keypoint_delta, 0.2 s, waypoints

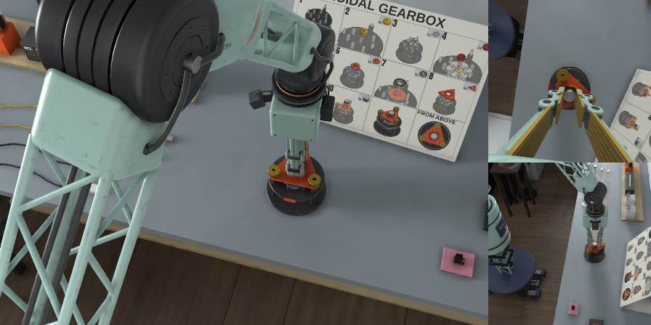R 45 1082 652, 0 100 0, 20 0 98, 24. Camera 1204, -5 86 51, 100 6 0

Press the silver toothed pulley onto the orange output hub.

R500503500502500511498500489
